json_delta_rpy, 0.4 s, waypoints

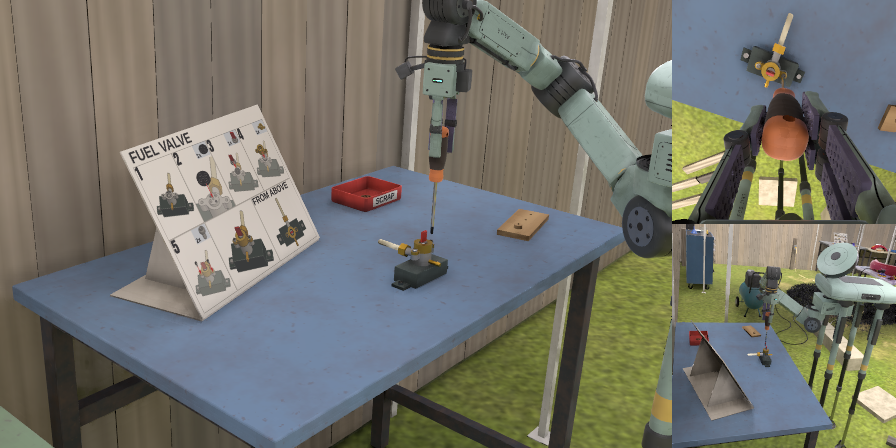R 562 221 253, 0 0 -100, 47 -88 0, 32. Base. Camera -384 1311 631, 70 -63 -35, -66 -75 3

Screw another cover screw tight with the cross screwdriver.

{"arm": {"position": {"x": -0.7, "y": 0.8, "z": -1.3}, "rotation": {"roll": 0.2, "pitch": -0.5, "yaw": 49.7}, "grip": 0.00}, "base": {"forward": -0.1, "left": 0.0, "turn_left": 0.0}}
